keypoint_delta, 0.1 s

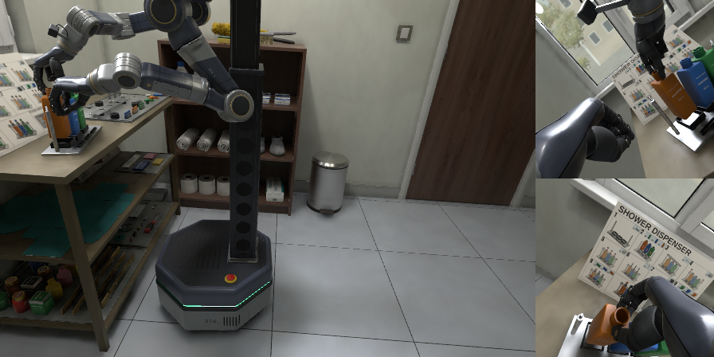R -667 247 1042, -2 99 -16, -100 -1 5, 20, tips 16 26 125, 24 63 125, 5 60 123, -10 43 56, -22 42 51. L -544 266 896, -50 87 6, 86 50 -11, 0, tips 14 -47 122, 22 -51 125, 3 -49 124, -12 -51 122, -28 -53 110. Base. Camera 1199, 2 45 89, 100 -5 0

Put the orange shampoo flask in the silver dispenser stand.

R500506499486499501516500500t501509498i499494499m500498499r499500500l500500500 L500500500500500500500500500t505475485i497518491m502507496l500499500 B500500500
